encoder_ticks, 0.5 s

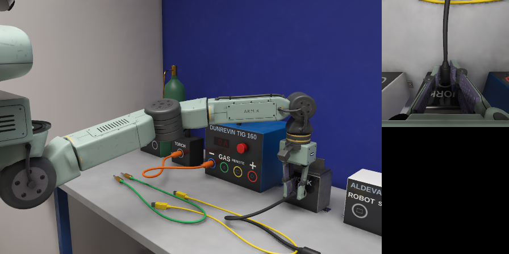R joints 1 103 96 47 -102 -93 -48, 850 -282 61, 3 1 -100, 0 100 1, 20. Torso joints 595. Base. Camera 23 -722 450, 67 71 -22, 72 -69 0
2057,3219,3142,2587,887,987,1505,20,595,0,0,2048

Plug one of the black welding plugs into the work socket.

2057,3217,3135,2585,893,986,1506,0,595,0,0,2048
